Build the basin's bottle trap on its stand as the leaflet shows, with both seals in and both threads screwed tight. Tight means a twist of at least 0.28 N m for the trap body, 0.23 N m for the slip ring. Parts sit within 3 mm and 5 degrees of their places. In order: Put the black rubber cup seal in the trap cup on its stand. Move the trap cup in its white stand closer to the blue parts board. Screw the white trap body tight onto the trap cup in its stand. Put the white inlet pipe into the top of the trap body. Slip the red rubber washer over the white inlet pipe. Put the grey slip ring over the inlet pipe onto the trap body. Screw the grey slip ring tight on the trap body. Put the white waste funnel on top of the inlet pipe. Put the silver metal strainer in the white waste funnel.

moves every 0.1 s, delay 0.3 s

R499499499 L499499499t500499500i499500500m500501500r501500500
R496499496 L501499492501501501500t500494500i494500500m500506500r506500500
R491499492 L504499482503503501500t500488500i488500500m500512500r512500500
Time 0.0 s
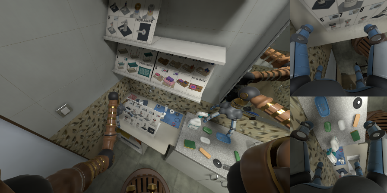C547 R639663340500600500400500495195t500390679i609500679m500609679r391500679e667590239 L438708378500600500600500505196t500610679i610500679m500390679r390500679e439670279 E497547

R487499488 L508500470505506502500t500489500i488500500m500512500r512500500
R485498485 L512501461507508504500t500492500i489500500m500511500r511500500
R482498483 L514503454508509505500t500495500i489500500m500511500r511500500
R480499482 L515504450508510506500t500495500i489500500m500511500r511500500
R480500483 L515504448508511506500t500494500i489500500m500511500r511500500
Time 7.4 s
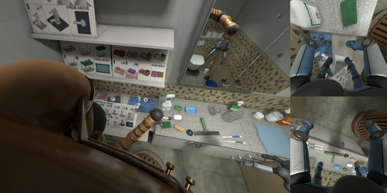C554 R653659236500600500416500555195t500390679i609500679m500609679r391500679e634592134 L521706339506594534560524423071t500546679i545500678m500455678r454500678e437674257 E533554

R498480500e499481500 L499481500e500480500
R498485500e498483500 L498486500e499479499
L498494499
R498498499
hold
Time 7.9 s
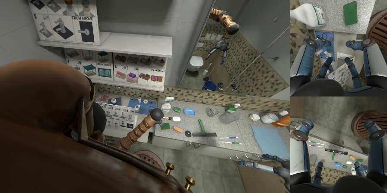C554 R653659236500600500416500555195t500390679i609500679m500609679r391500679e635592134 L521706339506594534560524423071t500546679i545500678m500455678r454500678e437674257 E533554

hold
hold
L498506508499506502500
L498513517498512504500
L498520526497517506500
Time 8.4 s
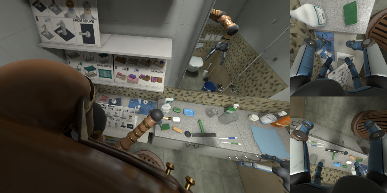C554 R653660236500600500416500555195t500390679i609500679m500609679r391500679e634591134 L521707339505594534560524423071t500546679i545500678m500455678r454500678e437673257 E533554

L498525532496521508500
L499531538496526508500
L500534542495530508500
L498536544495531508500
L497537545495532507500
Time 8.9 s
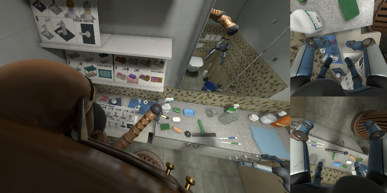C554 R653660236500600500416500555195t500390679i609500679m500609679r391500679e634591134 L521717351504596527532525408071t500546679i545500678m500455678r454500678e442674263 E533554

L497537544495532507500
L498536544494532506500
L497536544494532505500
L497536545495531503500
L497536544495529503500
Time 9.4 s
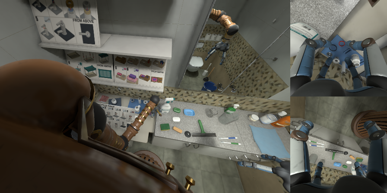C554 R653660236500600500416500555195t500390679i609500679m500609679r391500679e634591133 L521738375502599514471514405071t500546679i545500678m500455678r454500678e457675278 E533554

L498535540495527502500
L498531531497521501500
L498527521498515501500
L497522511499509501500
L498515505501504500500
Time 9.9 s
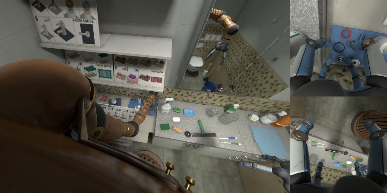C554 R652660235500600500416500555195t500390679i609500679m500609679r391500679e634591133 L520758397501600501425501434071t500546679i545500678m500455678r454500678e473670302 E533554

L498508501
L498502500501500500500
hold
hold
hold
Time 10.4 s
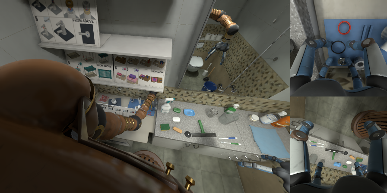C554 R652660235500600500416500555195t500390679i609500679m500609679r391500679e634591132 L520768402500600500418500443071t500546679i545500678m500455678r454500678e478666311 E533554

hold
L499499499
L500499500
L500499500
hold
hold
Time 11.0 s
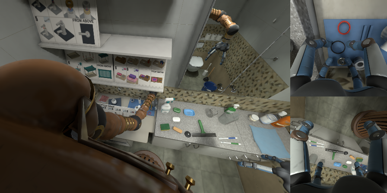C554 R652660235500600500416500555195t500390679i609500679m500609679r391500679e634591133 L520767402500600500418500443071t500546679i545500678m500455678r454500678e478666311 E533554

L498504498
L498508497
L498509497
L498508498500500499500
L498507499
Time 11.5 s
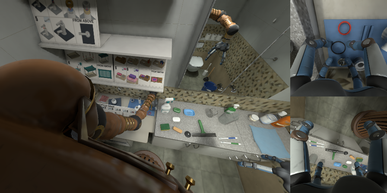C554 R652660235500600500416500555195t500390679i609500679m500609679r391500679e634591133 L520769401500600500418500443071t500546679i545500678m500455678r454500678e478666311 E533554

L499504500
L500502500
hold
hold
hold
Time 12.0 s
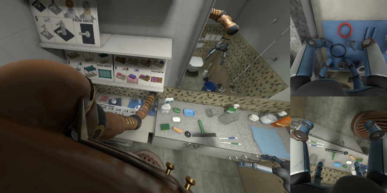C554 R652660235500600500416500555195t500390679i609500679m500609679r391500679e634591133 L520773401500600500418500443071t500546679i545500678m500455678r454500678e478665312 E533554

hold
hold
L498500500
L498501500
L499501499
L499501499
Lr500500501
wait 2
Lt500495500i496500500m500504500r504500500
Lr505500500
Lt500495500
Lt500495500i496500500m500504500r505500500
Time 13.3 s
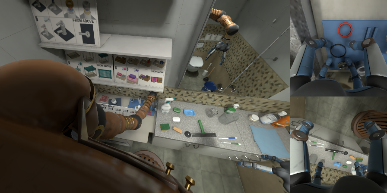C554 R652660235500600500416500555195t500390679i609500679m500609679r391500679e634591133 L520773401500600500418500443071t500546679i545500678m500455678r455500679e479665313 E533554

Lr504500500
Lt500495500i496500500m500504500r504500500
Lt500496500i496500500m500504500r504500500
Lt500496500i496500500m500504500r504500500
Lt500496500i496500500m500504500r504500500
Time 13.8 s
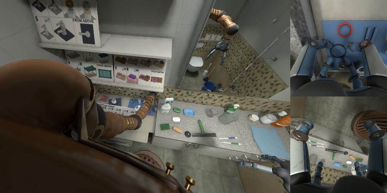C554 R652660235500600500416500555195t500390679i609500679m500609679r391500679e634591133 L520773401500600500418500443058t500538679i540500678m500460678r461500679e479665313 E533554

Lt500496500i496500500m500504500r504500500
Lt500501500i496500500m500499500r504500500
Lt500499499i498500499m500502499r502500499
Lt500495498i494500497m500507497r506500497
L498498499
L498492499
L494484499500499500500t500497499i495500498m500505498r505500498
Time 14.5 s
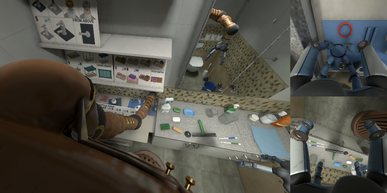C554 R652660235500600500416500555195t500390679i609500679m500609679r391500679e634591133 L520773401500600500418500443049t500533679i534500679m500465678r467500679e479665313 E533554

L487477498499497500500t500498499i494500498m500505498r506499498
L475475497499493500500t500497498i493500497m500506497r507499497
L464476497498490499500
L456478497497489499500t500497499m500506498
L451480498497488500500
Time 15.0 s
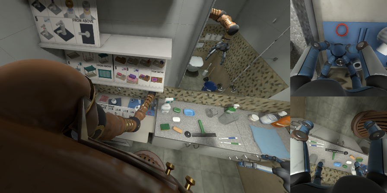C554 R652660235500600500416500555195t500390679i609500679m500609679r391500679e634591132 L516765400500600500420500441040t500528677i532501677m500469677r469501677e476667309 E533554

L450483498498487500500
L449486498498487500500
L450487498497488500500
L450487499497488500500
L449489499498488500500
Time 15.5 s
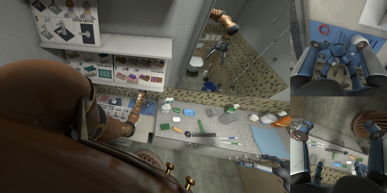C554 R653660235500600500416500555195t500390679i609500679m500609679r391500679e634591133 L493754399502600497434499424040t500528677i532501677m500469677r469501677e467671302 E533554

L447491498499488500500
L446493499499488500500
L447494501499489500500
L447495502500489501500
L447497502500489501500
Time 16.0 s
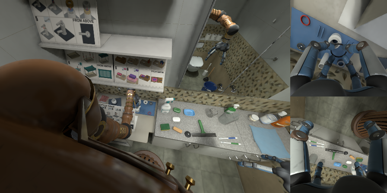C554 R653660235500600500416500555195t500390679i609500679m500609679r391500679e634591133 L463748399504600494455497411040t500528677i532501677m500469677r469501677e460672299 E533554

L448499503500490500500
L447500504501490500500
L447501506501490501500
L448502508501491501500
L450503513502491501500
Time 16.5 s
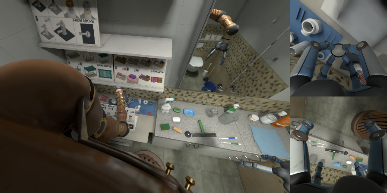C554 R653660235500600500416500555195t500390679i609500679m500609679r391500679e634591133 L438746400506600495472497404040t500528677i532501677m500469677r469501677e457672302 E533554

L452505518502492502500
L456505523502493503500
L462505529502495504500
L470506530501496504500
L478507528501497503500
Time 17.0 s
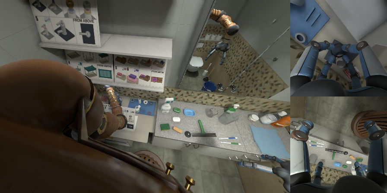C554 R653660235500600500416500555195t500390679i609500679m500609679r391500679e634591133 L411748408506600498488499401040t500528677i532501677m500469677r469501677e453668314 E533554

L485507522501498503500
L491508514
L496506507
L499502503501500501500
hold
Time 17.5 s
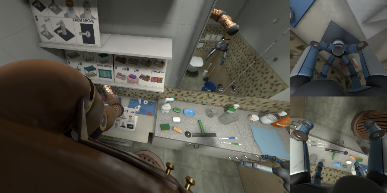C554 R653660235500600500416500555195t500390679i609500679m500609679r391500679e634591132 L398752421501600499495499400040t500528677i532501677m500469677r469501677e446658332 E533554

hold
hold
hold
hold
L500501499
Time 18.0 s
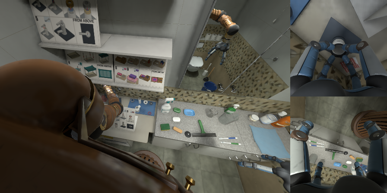C554 R653660235500600500416500555195t500390679i609500679m500609679r391500679e634591132 L397754423500600500495500400040t500528677i532501677m500469677r469501677e445656335 E533554

hold
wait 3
L499501500499500501500
L499503500
L500504499
L500505499
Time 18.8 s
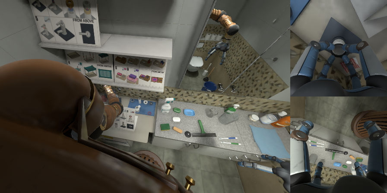C554 R653660235500600500416500555195t500390679i609500679m500609679r391500679e634591132 L397754423500600500495500400040t500528677i532501677m500469677r469501677e445657334 E533554

L500505500
L500505500
L500505500
L501504499
L500499500
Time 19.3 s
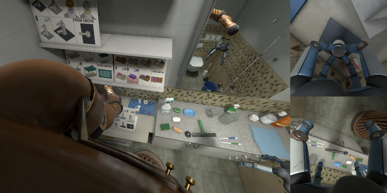C554 R653660235500600500416500555195t500390679i609500679m500609679r391500679e634591132 L397757423499600499495499400040t500528677i532501677m500469677r469501677e444656336 E533554

L500499500
hold
hold
hold
hold
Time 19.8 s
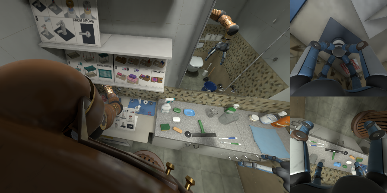C554 R653660235500600500416500555195t500390679i609500679m500609679r391500679e635591133 L397757423499600499495499400040t500529677i532501677m500469677r469501677e444655336 E533554

L501500500t500499499i495499498m500504498r505499498
Lt500509501i505499500m500494500r495499500
Lt500521501i518499501m500481501r482499501
Lt500523501i523499502m500476502r478499501
Lt500517501i518500502
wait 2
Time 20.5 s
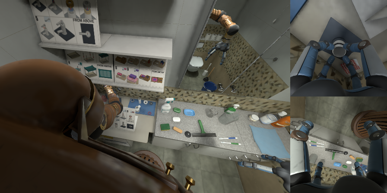C554 R653660235500600500416500555195t500390679i609500679m500609679r391500679e635591133 L398757423499600499495499400055t500538678i537500677m500463677r463500678e444656336 E533554

L499500499
L499501499500497500500r499500500
L499502499500494500500
L499503500500492500500
L499504500500490500500
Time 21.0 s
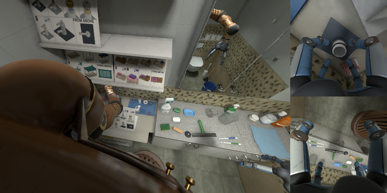C554 R653660235500600500416500555195t500390679i609500679m500609679r391500679e634591132 L398757423499600499495499400090t500555679i554500679m500445679r446500679e444656336 E533554

L499505499500487500500
L499506498500485500500
L499506499501484500500
L500507499501483500500
L500507499500482500500
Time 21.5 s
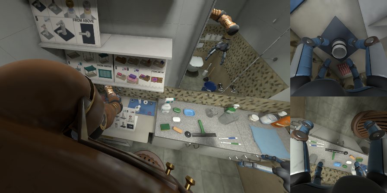C554 R653660235500600500416500555195t500390679i609500679m500609679r391500679e634591132 L398759423500600499512499401090t500555679i554500679m500445679r445500679e444655337 E533554

L499506499500482500500
L499506500501483500500
L499506500501484500500
L500505499500485500500
L500505499500487500500
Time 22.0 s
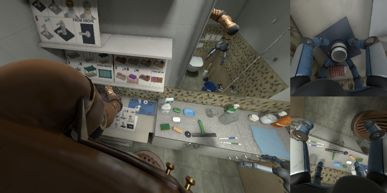C554 R653660235500600500416500555195t500390679i609500679m500609679r391500679e634591132 L398763423500600499544499410090t500555679i554500679m500445679r445500679e443653339 E533554

L499504499500490500500
L499503498500492500500
L499506499501494500500
L500510500
L500511499500499500500
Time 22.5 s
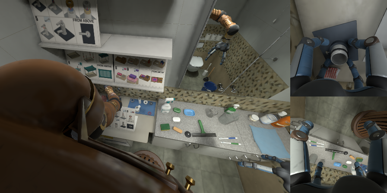C554 R653660235500600500416500555195t500390679i609500679m500609679r391500679e634591132 L398767423500600499566499425090t500555679i554500679m500445679r445500679e442652340 E533554

L499509499
L499505498
L500502499
Li501499500
hold
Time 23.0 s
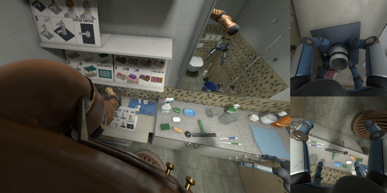C554 R653660235500600500416500555195t500390679i609500679m500609679r391500679e634591132 L398771423500600500570500429090t500555679i554501679m500446678r445500679e439650343 E533554

Lt500497499i498499500m500502500r502500500
L499501499t500491499i492499500m500508500r508500500
L499500499t500488500i489499500m500511500r511500500
Lt500489500i489500500m500511500r511500500
Lt500489500i489500500m500511500r511500500
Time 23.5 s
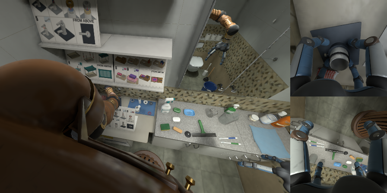C554 R653660235500600500416500555195t500390679i609500679m500609679r391500679e634591133 L398771423500600500570500428088t500553679i553501679m500446678r446500678e439650343 E533554

L500498498t500502500i489500500m500511500r499500500
L500497498t500494497i493500497m500507497r508501497
L500496499t500482492i478500489m500524489r525501489
L499494498t500471487i464500479m501538479r540501480
L499491499t500470486i460501477m500543476r543501478
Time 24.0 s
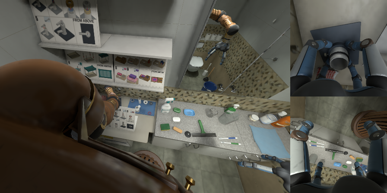C554 R653660235500600500416500555195t500390679i609500679m500609679r391500679e634591132 L398771423500600500570500429068t500544679i541500680m499457680r454500679e440650342 E533554

L499489499
Li460501477m500542477
hold
hold
hold
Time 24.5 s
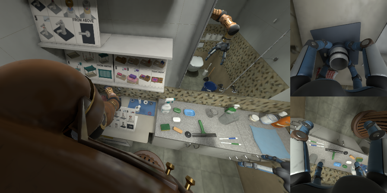C554 R653659235500600500416500555195t500390679i609500679m500609679r391500679e635591131 L398771421500600499570499429065t500541678i541499678m500457679r456499678e441651340 E533554

L500487501
L500485500
L500484500
L501485499
L501477500
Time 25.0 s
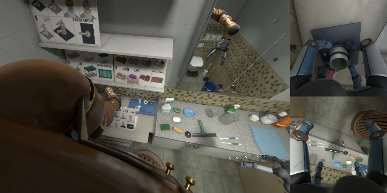C554 R653659235500600500416500555195t500390679i609500679m500609679r391500679e635591131 L398770422500600499570499429065t500541678i541500678m501457679r456499678e442651340 E533554

L501478499
L500484500
L500491498
hold
hold
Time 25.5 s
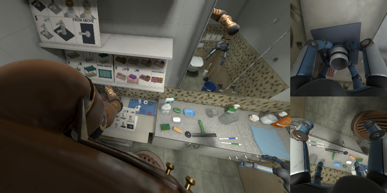C554 R653659235500600500416500555195t500390679i609500679m500609679r391500679e635591131 L398765422500600500570500429065t500541678i541500678m501457679r456499678e445653338 E533554

L501487496501501500500
L503484491502502499500
L507481487503503499500
L510480483503505498500
L515479481504506498500
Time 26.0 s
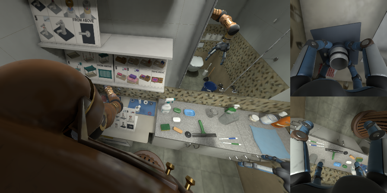C554 R653659234500600500416500555195t500390679i609500679m500609679r391500679e635591131 L398764421501600500569500428065t500541678i541500678m501457679r456499678e445654337 E533554

L519478481504505498500
L526477483503505498500
L531477484503506498500
L537477484503505498500
L539477483503504498500
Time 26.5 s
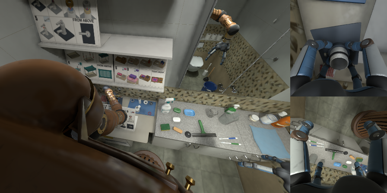C554 R653659235500600500416500555195t500390679i609500679m500609679r391500679e635591131 L408756412505600507562503421065t500541678i540500678m500457679r456499678e454666318 E533554

L541478483503504498500
L542479483503504498500
L544479484503503499500
L545480485503502499500
L545483486503502500500
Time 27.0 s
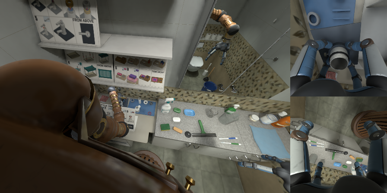C554 R653660235500600500416500555195t500390679i609500679m500609679r391500679e634591132 L427750405508599511555505417065t500542678i540500678m500458679r456499678e456672301 E533554

L545485487503502500500
L546486489503502501500
L547488490503502502500
L546489490502502502500
L545490489502502502500
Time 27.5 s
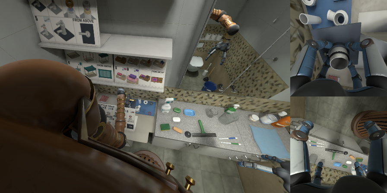C554 R653660235500600500416500555195t500390679i609500679m500609679r391500679e634591132 L452744398507598516552510415065t500542678i540500678m500458679r456500678e454675283 E533554

L546491488501503503500
L547493487500503503500
L545494486499503503500
L543495484498503503500
L538497480497502503500
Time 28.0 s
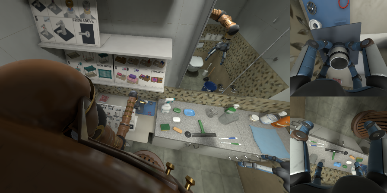C554 R653660235500600500416500555195t500390679i609500679m500609679r391500679e634591132 L477744393502598519547516413064t500542678i540500678m500458679r456500678e453675277 E533554

L533498476496502503500
L525497472495501502500
L518497469495499501500
L511500464495498500500
L506505459495498499500
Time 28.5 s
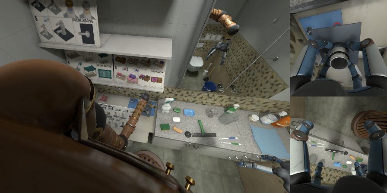C554 R653660235500600500416500555195t500390679i609500679m500609679r391500679e634591132 L498746382496599513543514411064t500542678i541500678m501458679r456500678e455675278 E533554

L501510458495498498500
L498513459496498498500
L496513462497499498500e481498484
L496512464498501498500e480498485
L497510469498502498500
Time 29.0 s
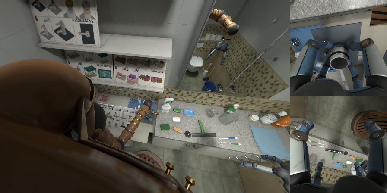C554 R652660235500600500416500555195t500390679i609500679m500609679r391500679e634591132 L503753362497600504546505411064t500542678i541500678m501458679r457499678e450675272 E533554

L498508473
L498507479499501499500
L499507484499501499500
L498505491499501499500
L499503496
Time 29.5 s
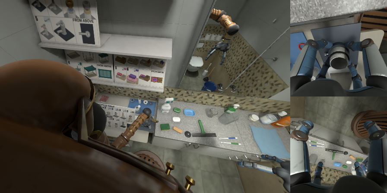C554 R653660235500600500416500555195t500390679i609500679m500609679r391500679e634591133 L502763345499600501545501411064t500542678i541500678m501458679r456499678e440674263 E533554

L499500499
L500497500
L499496499
L499495499
L498496499
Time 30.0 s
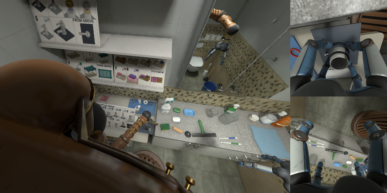C554 R653660235500600500416500555195t500390679i609500679m500609679r391500679e634591133 L502769341500600500544500410064t500542678i541500678m501458679r457499678e439674262 E533554

L498496499
hold
hold
L499492500
hold
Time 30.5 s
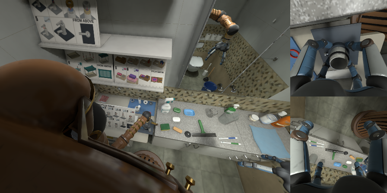C554 R653660235500600500416500555195t500390679i609500679m500609679r391500679e634591133 L502771341500600500544500410064t500541678i541500678m501458679r457499678e439674262 E533554

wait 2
L499494500t500475489i465500482m499536482r536501483
L498503500t500489496i484500494m500516494r516500494
Lt500501500i501500500m500500501r500500501
Lt500501500m500499500r499500500
Lt500501500i501500500m500499500r499500500
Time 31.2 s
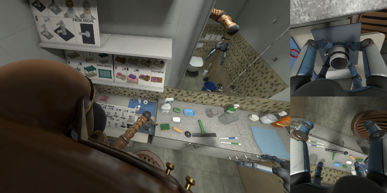C554 R653660235500600500416500555195t500390679i609500679m500609679r391500679e634591133 L502771341500600500544500410065t500542678i541500678m501458679r457499678e440674262 E533554

L498503500500499500500t500501499i502500499m500498499r499500499
Lt500504500i505500500m500495500r497500500
L498499499500500500500t500504500i506500500m500494500r497500500
L497491498500501500500t500504500m500494500r496500500
L497481499t500501500m500498500r499500500
